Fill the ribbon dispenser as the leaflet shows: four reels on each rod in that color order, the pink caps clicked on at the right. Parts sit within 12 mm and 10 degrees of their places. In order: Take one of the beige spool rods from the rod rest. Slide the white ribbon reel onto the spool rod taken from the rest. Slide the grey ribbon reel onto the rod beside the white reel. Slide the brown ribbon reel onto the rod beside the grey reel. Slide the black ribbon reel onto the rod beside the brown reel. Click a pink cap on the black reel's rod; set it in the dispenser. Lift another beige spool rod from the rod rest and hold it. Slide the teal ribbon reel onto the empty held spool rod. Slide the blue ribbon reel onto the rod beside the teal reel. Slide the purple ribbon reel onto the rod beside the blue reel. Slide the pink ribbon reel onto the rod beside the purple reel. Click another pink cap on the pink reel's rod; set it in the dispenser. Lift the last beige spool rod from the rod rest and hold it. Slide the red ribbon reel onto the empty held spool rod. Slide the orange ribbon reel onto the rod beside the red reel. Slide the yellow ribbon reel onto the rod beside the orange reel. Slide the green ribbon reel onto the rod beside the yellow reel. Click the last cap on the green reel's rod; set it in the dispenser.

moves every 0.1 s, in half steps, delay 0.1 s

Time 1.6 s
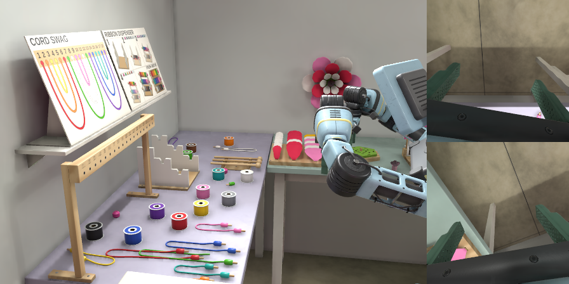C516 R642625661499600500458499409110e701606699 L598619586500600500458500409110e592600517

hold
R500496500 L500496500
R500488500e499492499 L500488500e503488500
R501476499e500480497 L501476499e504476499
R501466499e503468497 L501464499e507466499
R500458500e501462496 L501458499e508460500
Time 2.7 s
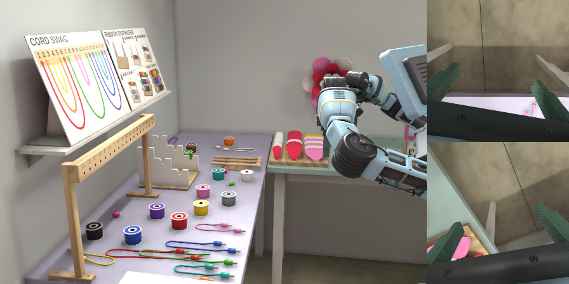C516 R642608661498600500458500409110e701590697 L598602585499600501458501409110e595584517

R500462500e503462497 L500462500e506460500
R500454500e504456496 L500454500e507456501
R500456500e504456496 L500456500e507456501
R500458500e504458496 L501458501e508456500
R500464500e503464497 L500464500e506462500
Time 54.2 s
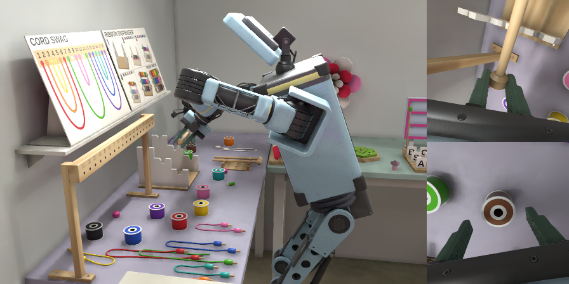C516 R469650777500600499468500595081e544587759 L465611637434574508574567489024e484544562

R500552500502500500460
R500530500502500500460
R502510500500500500460
R500500500500500502460
R500500500500500502490
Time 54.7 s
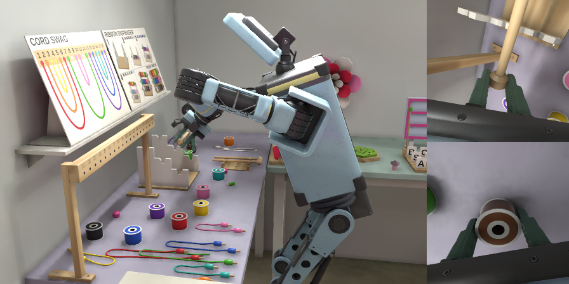C516 R469661777500600500468500595057e542591757 L465611637434575508574567489024e484544562

R500500500500500500490
R500496500500500500490
R498466500
R500434498498500500500
R504416479486500503500
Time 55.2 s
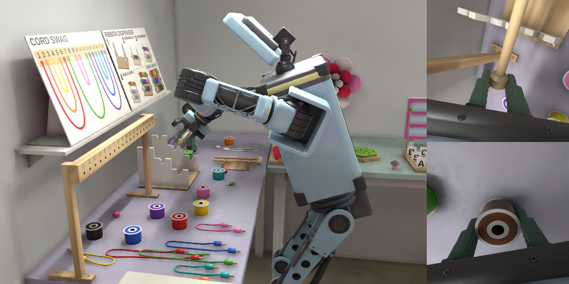C516 R469659777500600500468500595057e543590758 L465611637434575508574567489024e484544562

R511418455473500506500
R517434421451500508500
R521450392433500512500
R525458381426500515500
R526454378422500516500
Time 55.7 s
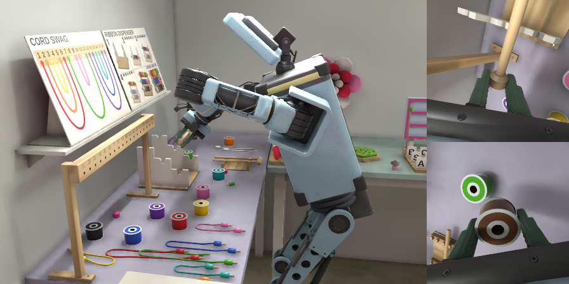C516 R472640760493594467467529590057e552586764 L465611637434575508574567489024e484544562

R526452378422500516500
R527450380422500516500
R525448383422500516500
R526448387424500516500e539534500
R522454396431500514500
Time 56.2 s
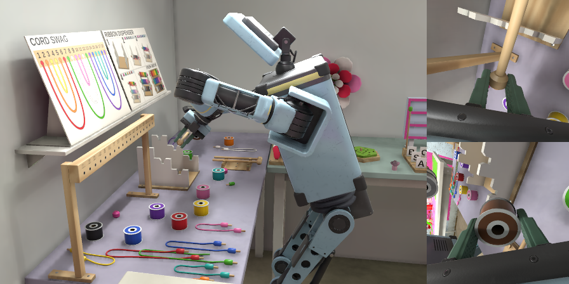C516 R479627728482548414459575551057e566594767 L465611637434575508574567489024e484544562

R515464405445500511500
R504480420464500505500
R497492435482502502500
R497500464494502501500
hold
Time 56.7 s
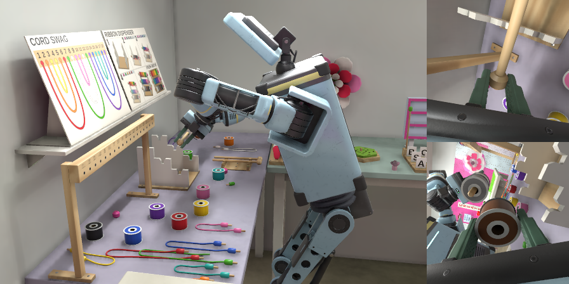C516 R482619703480507402452586516057e570603765 L465611637434575508574567489024e484544562

R500500500
hold
R500498500
R498488498
R496476499498500500500
R493466497
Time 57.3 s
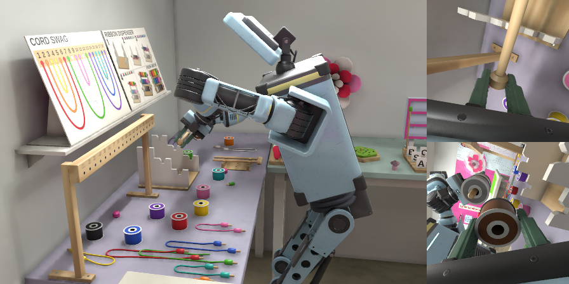C516 R482617703480507402452586516057e569603765 L465611637434575508574567489024e484544562

R493460495498500500500
R493460493
R492466489498500500500
R493474487
R495484485
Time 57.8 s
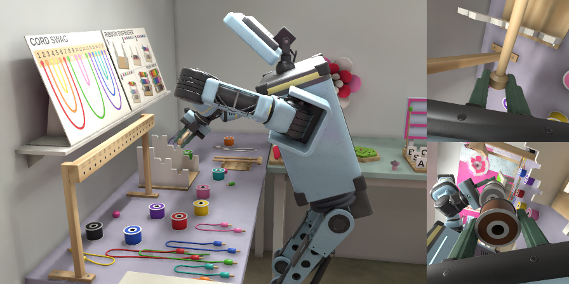C516 R480607701480505402452586515057e568600766 L465611637434575508574567489024e484544562

R494494481
R495500476
R495500475
R494502471
R489502457
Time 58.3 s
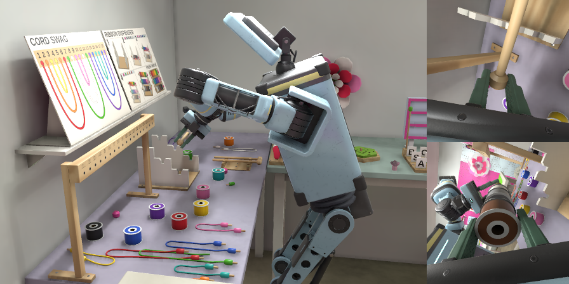C516 R479606695480505402452586514057e566601765 L465611637434575508574567489024e484544562

R487502446e475506489
R487502444
R489504445
R491504455
R492500469
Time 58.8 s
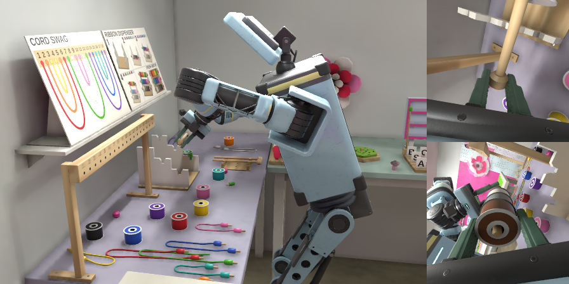C516 R475607682480505402452586514057e560604762 L465611637434575508574567489024e484544562

R497500484
hold
hold
hold
R500500500500500500517
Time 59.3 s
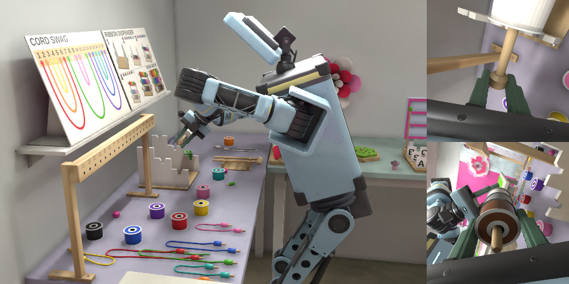C516 R475607677480505402452586515057e558605760 L465611637434575508574567489024e484544562

hold
hold
hold
R501500506
R506498531
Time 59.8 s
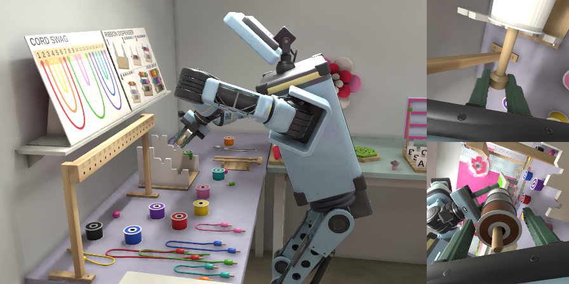C516 R475607677480505402452586515074e558605760 L465611637434575508574567489024e484544562

R514496560
R521496575504500499500
R525498572512498500500
R531502543530494498500
R538506509548492496500
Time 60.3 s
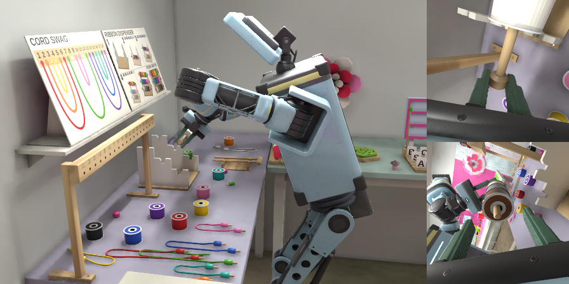C516 R480607694480512403452585520074e565600765 L465611637434575508574567489024e484544562

R544508493562490496500
R549508492570490494500
R550508496575490495500
R551506500575490495500
R549504500574490493500
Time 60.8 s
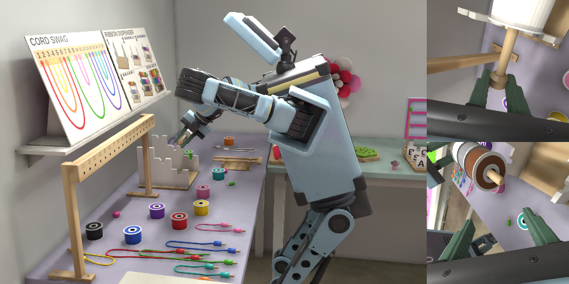C516 R493609692490567427451561563074e566585769 L465611637434575508574567489024e484543562

R547502503574490493500e444456487
R549500502573490495500
R547496503570490494500
R539494502560492494500
R529496502546492497500
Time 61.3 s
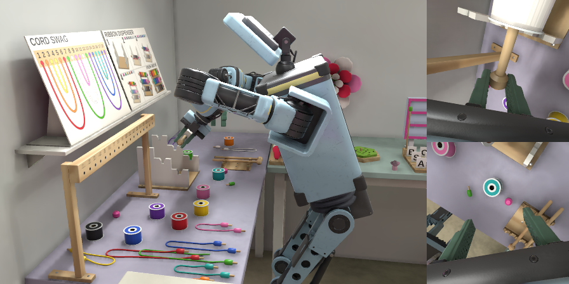C516 R506608693498599484447512584074e551574765 L465611637434575508574567489024e484544562

R516498501524496497500
R506498501508498498500
hold
hold
hold
B500502501
